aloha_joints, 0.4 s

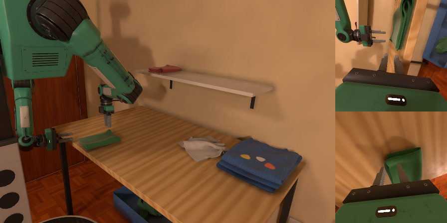R joints 46 -7 -88 67 48 -88 88, 441 143 71, -6 -12 -99, -19 -97 13, 36. L joints 9 39 -110 88 -87 -93 42, 235 200 36, 98 -19 -6, -6 1 -100, 19. Torso joints 828. Base. Camera -225 -965 584, 69 65 -32, 69 -72 4
[0.159, 0.685, -1.914, 1.544, -1.525, -1.626, 0.726, 0.17, 0.803, -0.120, -1.532, 1.168, 0.843, -1.536, 1.530, 0.33, 0.828, 0.000, 0.000, 0.000]

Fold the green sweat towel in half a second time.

[0.159, 0.685, -1.914, 1.544, -1.525, -1.626, 0.726, 0.17, 0.777, -0.165, -1.547, 1.059, 0.819, -1.487, 1.499, 0.33, 0.828, 0.000, 0.000, 0.000]
